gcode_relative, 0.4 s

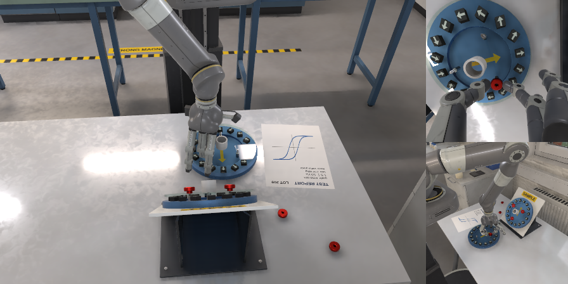R 363 -31 798, 0 0 -100, 89 -45 -1, 24, tips 0 -25 176, 30 95 176, 0 22 178, -30 95 176. Base. Camera 1176 -184 1600, -71 15 -69, 20 98 1

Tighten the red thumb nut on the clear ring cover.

G91 G1 X0.2 Y0.4 Z-0.6 A0.0 B0.0 C-0.3 S31.4
M100 (thumb) 0.0 -4.7 0.7
M100 (middle) 0.0 4.5 0.7
M100 (ring) 0.0 1.0 -0.3
